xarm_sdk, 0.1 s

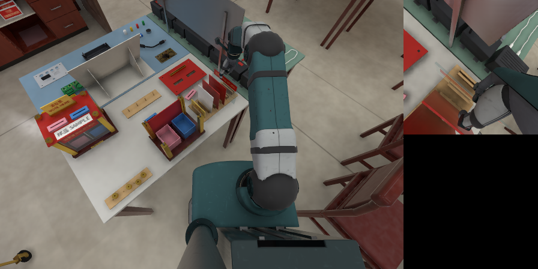R 678 55 972, -39 45 -80, 53 -60 -60, 0, tips 16 31 121, 20 39 66, 5 40 64. Base. Head 0 66. Camera 0 173 1717, 41 0 -91, 0 -100 0
arm.set_servo_cartesian([678.2, 55.4, 972.4, -143.2, -0.2, 41.5])
arm.set_gripper_position(0)
arm.move_thumb(16.0, 30.9, 121.4)
arm.move_index(20.1, 39.3, 66.4)
arm.move_middle(5.4, 40.0, 63.7)
base.move(0.0, 0.0, 0.0)
head.move(-0.1, 65.9)

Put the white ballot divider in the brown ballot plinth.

arm.set_servo_cartesian([680.3, 52.5, 968.3, -143.2, -0.2, 41.5])
arm.move_thumb(16.0, 31.0, 121.6)
arm.move_index(20.1, 39.3, 66.3)
arm.move_middle(5.1, 40.3, 64.3)
base.move(-0.1, 0.0, 0.0)
